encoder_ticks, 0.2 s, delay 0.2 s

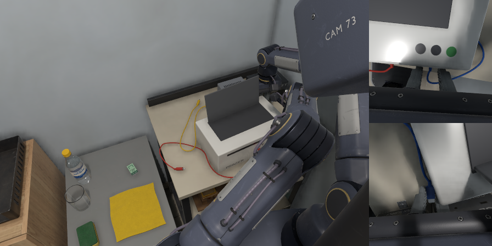R joints 18 59 23 58 -42 71 -163, 616 -285 53, -4 0 -100, 10 100 0, 15. L joints -72 79 -38 61 25 63 51, 404 -251 71, 9 2 -100, 16 -99 -1, 27. Torso joints 505. Base. Camera -79 183 825, 67 -12 -74, -27 -96 -9
2249,2721,2310,2708,1566,2860,193,15,1230,2950,1613,2744,2331,2760,2624,27,505,0,0,2048

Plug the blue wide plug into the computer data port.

2249,2721,2311,2708,1566,2860,193,6,1204,2853,1595,2779,2301,2823,2620,27,505,0,0,2048
